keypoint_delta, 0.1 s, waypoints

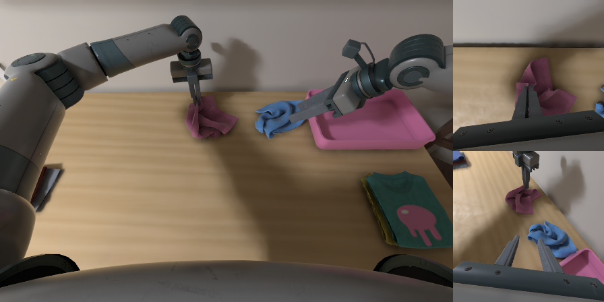R 207 422 407, -48 81 33, 58 2 81, 50. L -114 539 576, -2 100 8, 99 0 16, 3. Base. Head 0 57. Camera 1360, 0 84 54, 100 0 0

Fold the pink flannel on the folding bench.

R500500500499499499499499499 L504470479491496526500496526 B501500500 E504499
